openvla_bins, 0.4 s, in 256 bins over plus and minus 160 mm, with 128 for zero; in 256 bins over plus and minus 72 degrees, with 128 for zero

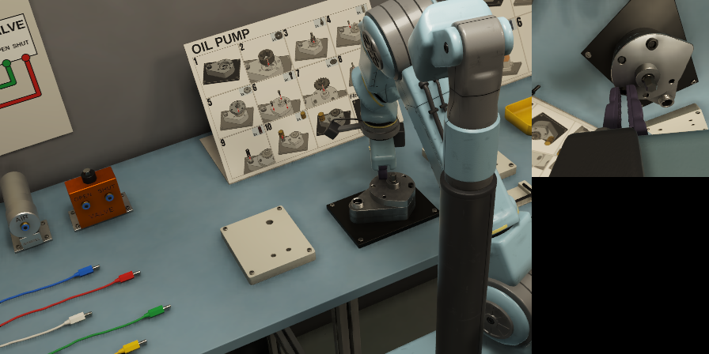R 223 -16 1442, 13 78 61, -5 62 -78, 8. Camera 972, -12 -78 -61

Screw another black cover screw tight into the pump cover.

130 129 127 138 188 176 0
